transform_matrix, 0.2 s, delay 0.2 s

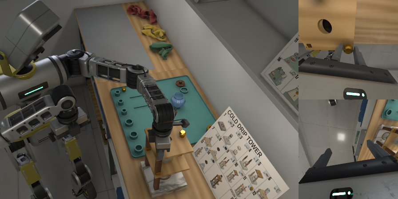R 403 4 361, 0 0 -100, 0 100 0, 110. L 581 251 286, 0 0 -100, 83 -56 0, 34. Base. Camera 1059 -234 1205, -54 48 -69, 63 77 4
right matrix: -1.000 0.000 0.000 0.403 0.000 1.000 0.000 0.004 0.000 0.000 -1.000 0.361; gripper: 0.110
left matrix: 0.557 0.830 -0.002 0.581 0.830 -0.557 -0.004 0.251 -0.004 0.001 -1.000 0.286; gripper: 0.034
base: 0.000 0.000 0.000

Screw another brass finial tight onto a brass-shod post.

left matrix: -0.307 0.952 -0.005 0.581 0.952 0.307 0.001 0.251 0.002 -0.004 -1.000 0.288
